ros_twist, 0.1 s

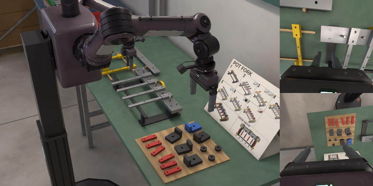R 383 -476 365, 0 0 -100, 0 100 0, 110. L 413 312 106, 0 0 -100, 1 -100 0, 34. Base. Camera -221 -1352 1084, 32 77 -55, 92 -40 -3

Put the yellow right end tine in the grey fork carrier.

right_twist: {linear: {x: 0.000, y: 0.000, z: 0.000}, angular: {x: 0.00, y: 0.00, z: 0.00}}
right_gripper: {position: 0.110}
left_twist: {linear: {x: -0.007, y: 0.240, z: -0.002}, angular: {x: 0.00, y: 0.00, z: 0.00}}
left_gripper: {position: 0.034}
cmd_vel: {linear: {x: 0.000, y: 0.000}, angular: {z: 0.00}}
